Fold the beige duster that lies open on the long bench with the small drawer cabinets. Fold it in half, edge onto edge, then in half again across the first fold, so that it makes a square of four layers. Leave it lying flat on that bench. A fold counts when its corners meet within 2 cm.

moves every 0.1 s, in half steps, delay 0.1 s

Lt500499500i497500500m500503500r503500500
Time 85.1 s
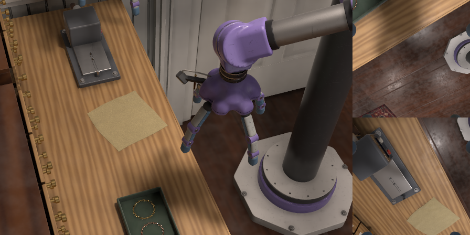C550 R468766592500600500556500417195t500390679i609500679m500609679r391500679 L540769469500600500444500583196t500610679i610500679m500390679r390500679

Lt500496501i492500502m500508502r508500502
Lt500477507i485500504m500515504r515500504
Lt500477507i485500504m500515504r515500504
Lt500477505i485500503m500515503r515500503
Lt500477504i485500503m500515503r515500503
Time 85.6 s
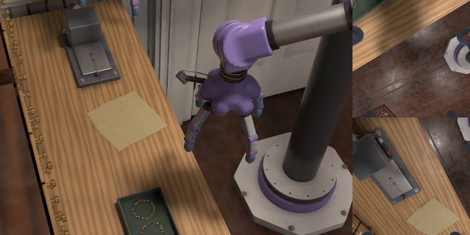C550 R468766592500600500556500417195t500390679i609500679m500609679r391500679 L540769469500600500444500583164t500589685i595500683m500405683r405500683

Lt500477502i486500502m500514502r514500502
Lt500477501i488500501m500512501r512500501
Lt500478499i492500500m500508500r508500500
Lt500482499i494500499m500506499r506500499
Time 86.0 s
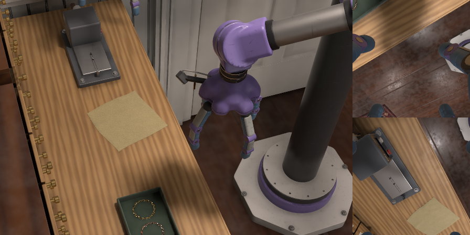C550 R468766592500600500556500417195t500390679i609500679m500609679r391500679 L540769469500600500444500583121t500561688i579500685m500421685r421500685

Lt500483499i495500499m500505499r505500499
Lt500484499i495500499m500505499r505500499
Lt500484498i495500499m500505499r505500499
Lt500483497i495500499m500505499r505500499
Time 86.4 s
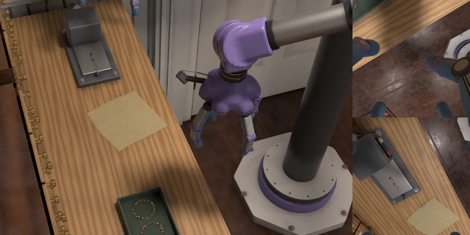C550 R468766592500600500556500417195t500390679i609500679m500609679r391500679 L540769469500600500444500583093t500539686i573500683m500427683r427500683

L486508497508492511500t500482496i495500499m500505499r505500499
L462518495522480528500t500483495i495500499m500505499r505500499
L447526494532472540500t500482494i496500499m500504499r504500499
L441526498537470543500t500485493i496500498m500504498r504500498
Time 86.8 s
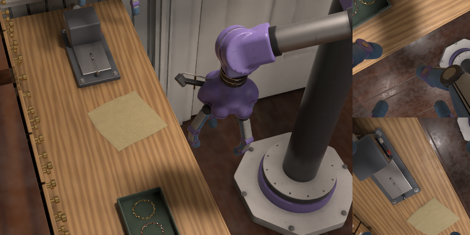C550 R468766592500600500556500417195t500390679i609500679m500609679r391500679 L535772469487599510438484576066t500518682i567500682m500433682r433500682

L437522502537468543500t500490495i496500498m500504498r504500498
L435522506537468543500t500495498i496500498m500504498r504500498
L435520510538468541500t500499500i496500498m500504498r504500498
L433518514541468538500
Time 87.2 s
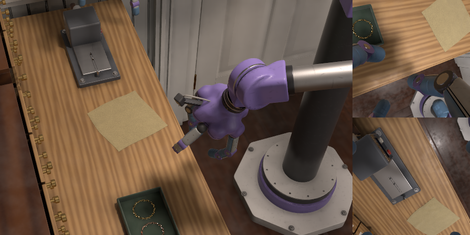C550 R468766592500600500556500417195t500390679i609500679m500609679r391500679 L521776470455585528433447552048t500505676i562500680m500438680r438500680

L434516517544468537500
L438512523546470534500t500498498
L445506526549472533500
L449500531549472533500t500498498
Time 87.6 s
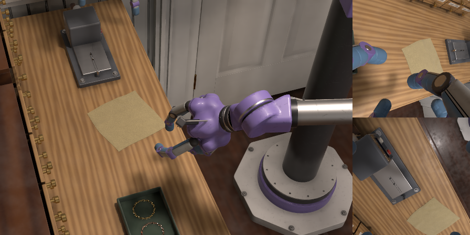C550 R468766592500600500556500417195t500390679i609500679m500609679r391500679 L507778475430559539442420515045t500505676i560500679m500440679r440500679

L457496528550472529500t500498498
L465492525552472526500
L475494519554470522500t500498498
L483498516551468518500t500498498
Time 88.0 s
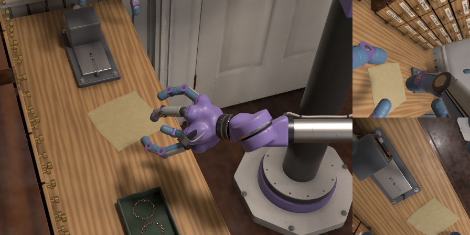C550 R468766592500600500556500417195t500390679i609500679m500609679r391500679 L498775481413529539459413473043t500502673i560500679m500440679r440500679

L491504513553466510500t500498498
L497506514554466504500
L500504518545472500500
L500498518534480499500t500501501
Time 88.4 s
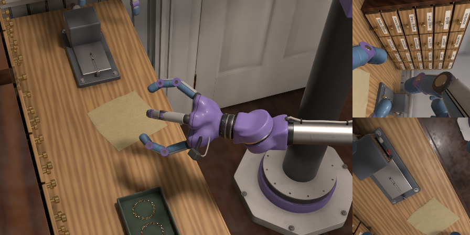C550 R468766592500600500556500417195t500390679i609500679m500609679r391500679 L496775483404511524475429434040t500500671i560500679m500440679r440500679

L499492515527484500500
L502490514522486500500
L504488515525486499500t500501501
L503476521538480501500
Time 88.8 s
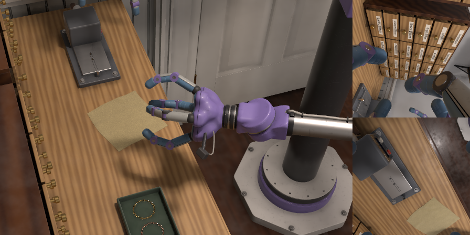C550 R468766592500600500556500417195t500390679i609500679m500609679r391500679 L497774486401508515483445418041t500501672i560500679m500440679r440500679

L502466528548474501500
L502468528553472497500
L499478524554474491500
L497494525554478486500
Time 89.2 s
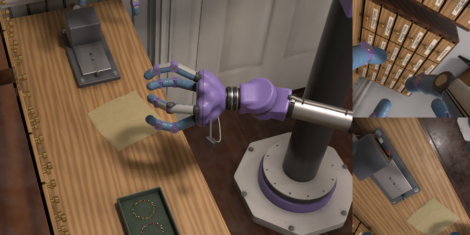C550 R468766592500600500556500417195t500390679i609500679m500609679r391500679 L497768490400508499500477403042t500501673i560500679m500440679r440500679

L497506530555482483500
L493516532555484478500
L491524536556486476500
L489530537556486476500
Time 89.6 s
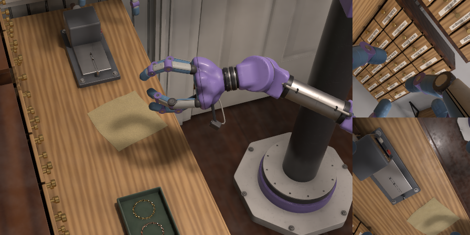C550 R468766592500600500556500417195t500390679i609500679m500609679r391500679 L496770497403524492513517402042t500501673i560500679m500440679r440500679

L486530533556484476500
L486532529554480477500
L485534526552476476500
L485536526554468475500
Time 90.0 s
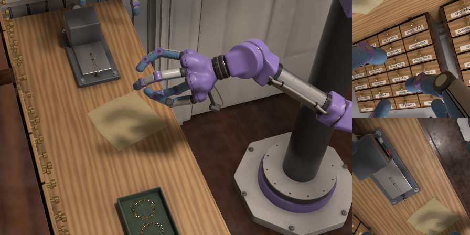C550 R468766592500600500556500417195t500390679i609500679m500609679r391500679 L494778504410543493531551420042t500501673i560500679m500440679r440500679

L485536531555462474500
L488538539553458473500
L489538541552454472500
L490538544549452468500
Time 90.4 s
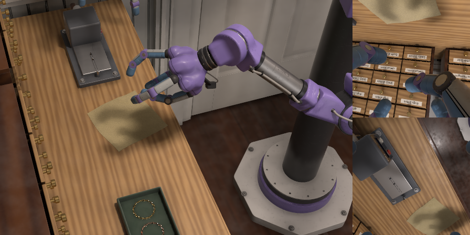C550 R468766592500600500556500417195t500390679i609500679m500609679r391500679 L491786511422563491560568458042t500502673i560500679m500440679r440500679

L489538546545450467500
L488540543542448465500
L489542541536446462500
L490542539531444460500
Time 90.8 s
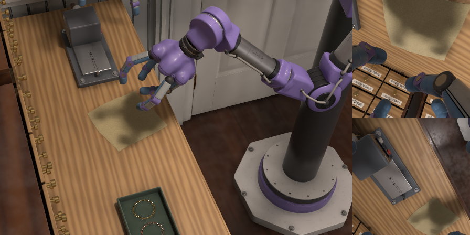C550 R468766592500600500556500417195t500390679i609500679m500609679r391500679 L490795521444582491582557507042t500502673i560500679m500440679r440500679

L490540538525444459500
L485544526518452458500
L479550512516462459500
L476554504516468459500
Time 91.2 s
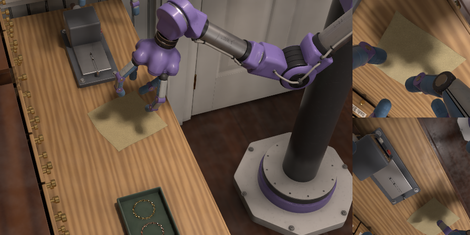C550 R468766592500600500556500417195t500390679i609500679m500609679r391500679 L488805528475596491585526546042t500502673i560500679m500440679r440500679

L479552498514478467500
L482548491511490477500
L489542490508498488500
L496532494
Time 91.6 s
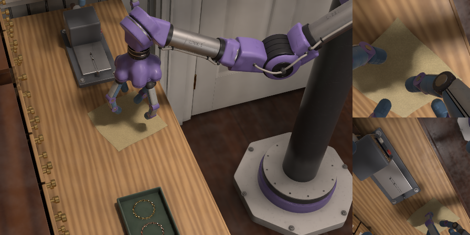C550 R468766592500600500556500417195t500390679i609500679m500609679r391500679 L484816527499600498581502559042t500502673i560500679m500440679r440500679

L500520500
hold
hold
hold
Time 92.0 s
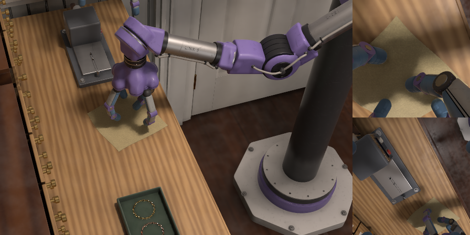C550 R468766592500600500556500417195t500390679i609500679m500609679r391500679 L484820527499600499581502558042t500502673i560500679m500440679r440500679

hold
L500502500
L500508500
L501510498
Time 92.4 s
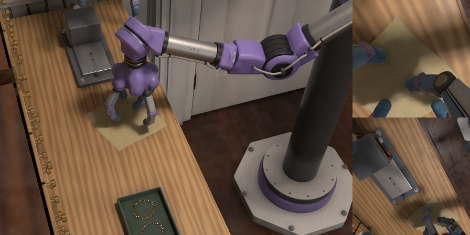C550 R468766592500600500556500417195t500390679i609500679m500609679r391500679 L484821527498600499581502558042t500502673i560500679m500440679r440500679

L501510498
L500510500
L500512500
L500512500
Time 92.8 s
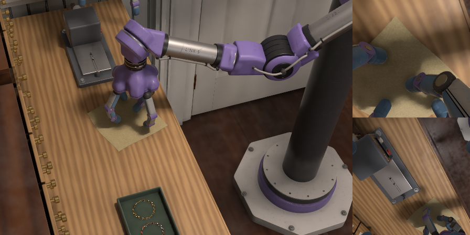C550 R468766592500600500556500417195t500390679i609500679m500609679r391500679 L484823527498600499581502558042t500502673i560500679m500440679r440500679

L500510500
L500510500
L502510501
L502500501
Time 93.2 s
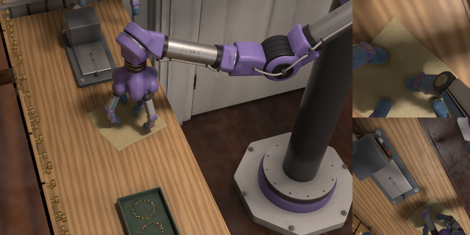C550 R468766592500600500556500417195t500390679i609500679m500609679r391500679 L484824527498600499581502558042t500502673i560500678m500440679r440500678

hold
hold
L500500500
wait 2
L500504500
L501506498
L508506497500502500500
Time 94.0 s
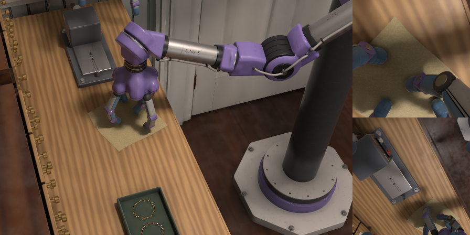C550 R468766592500600500556500417195t500390679i609500679m500609679r391500679 L484824527498600499581502558042t500502673i560500679m500440679r440500679

L516506495500506500500
L526506493500508500500
L534506490500512500500
L540506486501514498500
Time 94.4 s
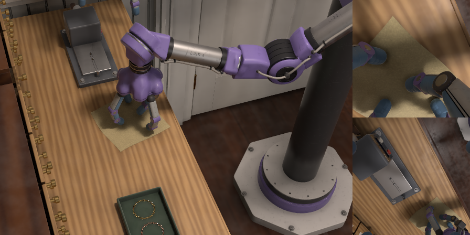C550 R468766592500600500556500417195t500390679i609500679m500609679r391500679 L489824525497600499585503553042t500502673i560499679m500440679r442499678

L544506484501516498500
L548506484501516498500
L550504484501516498500
L550504484499516497500
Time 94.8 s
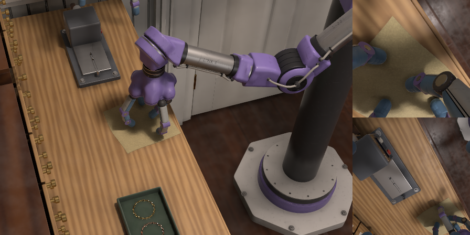C550 R468766592500600500556500417195t500390679i609500679m500609679r391500679 L498824522497600499590503543042t500502673i560500679m500440679r442499678

L548506484499518497500
L546506484501516498500
L538506485501514498500
L529506490501510498500
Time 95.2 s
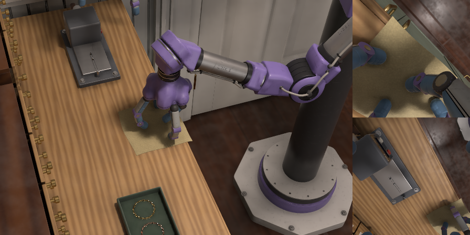C550 R468766592500600500556500417195t500390679i609500679m500609679r391500679 L507824519497600499595503532042t500502673i560499679m500440679r442499678

L521504493499506497500
L513504495499504497500
L505506498501502498500
hold
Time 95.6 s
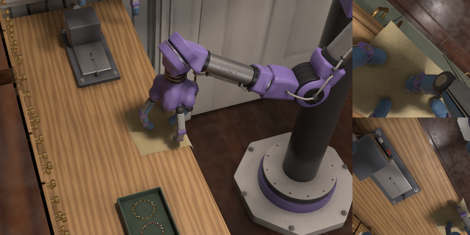C550 R468766592500600500556500417195t500390679i609500679m500609679r391500679 L510824518497600499596503529042t500502673i560499679m500440679r441499678

hold
hold
hold
L502496501500494500500
L504486502498490504500
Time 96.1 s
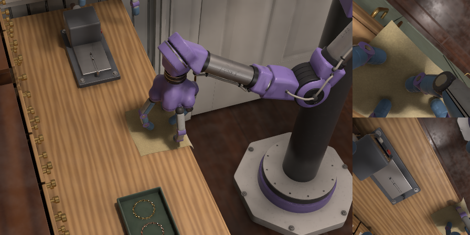C550 R468766592500600500556500417195t500390679i609500679m500609679r391500679 L510824518497600500595503530042t500502673i560499679m500440679r441500678

L515478505493494519500
L530478511488498534500
L544486515484500541500
L548498517483500543500
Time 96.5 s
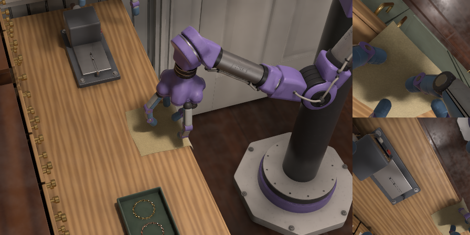C550 R468766592500600500556500417195t500390679i609500679m500609679r391500679 L514820519480598493592521533042t500501673i560500679m500440679r441500679

L548510517486500542500
L548516517486500542500
L542522514485500539500
L534528512487500536500
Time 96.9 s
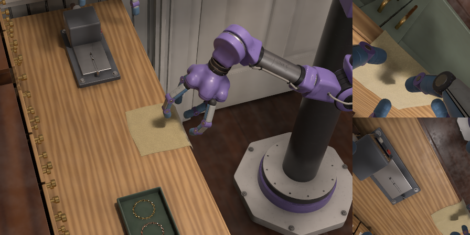C550 R468766592500600500556500417195t500390679i609500679m500609679r391500679 L523822522452586483581551530042t500501673i560500679m500440679r440500679

L527534509488500534500
L522536506488500534500
L512540503485500535500
L504542500485500535500
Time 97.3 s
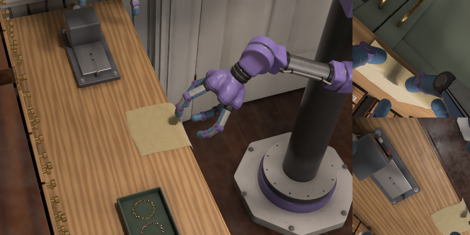C550 R468766592500600500556500417195t500390679i609500679m500609679r391500679 L528828524433570476566571524042t500501673i560500679m500440679r440500679

L498544499488500534500
L488542497488500534500
L483534494490502529500
L482522496492502521500
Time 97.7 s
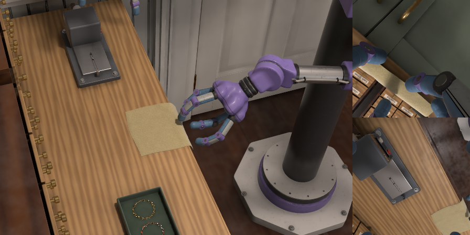C550 R468766592500600500556500417195t500390679i609500679m500609679r391500679 L526836523419550470547586517042t500502673i560500679m500440679r440500679

L483510494496500513500
L482500496
L485486495
L490476497
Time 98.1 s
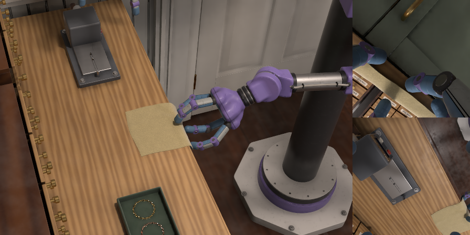C550 R468766592500600500556500417195t500390679i609500679m500609679r391500679 L522837522415543469540590515042t500502673i560500679m500440679r440500679

L496470498
L498468499
L500472500
L500476500
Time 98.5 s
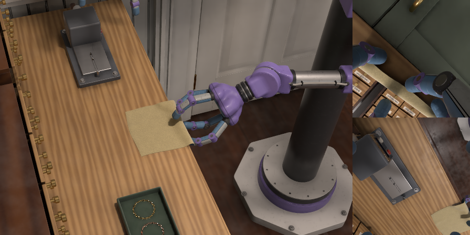C550 R468766592500600500556500417195t500390679i609500679m500609679r391500679 L521830521415543469540590515042t500502673i560500679m500440679r440500679

L500486500
hold
L500498500
hold
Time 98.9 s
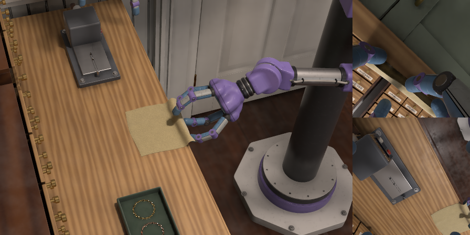C550 R468766592500600500556500417195t500390679i609500679m500609679r391500679 L521828521415543469540590515042t500502673i560500679m500440679r440500679

L500500500
Lm500503500
Lm500506502
hold
Lm500506502
Lm500506502
